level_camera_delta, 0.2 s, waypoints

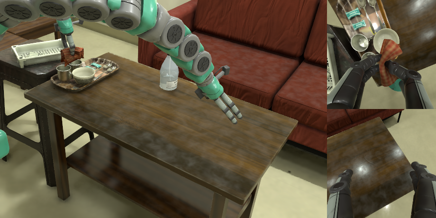R 225 659 1052, 49 82 30, 53 0 -85, 126, tips 0 -75 146, 12 74 146, -12 74 147. L -356 701 1506, 13 99 3, 48 -3 -88, 0, tips 0 13 144, 12 -4 147, -12 -2 145. Camera 859, 3 54 84, 100 -6 0

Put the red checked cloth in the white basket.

R500500500t500499500i500500500m500499499 L462501543500500503500t500472485i500524486m500521488
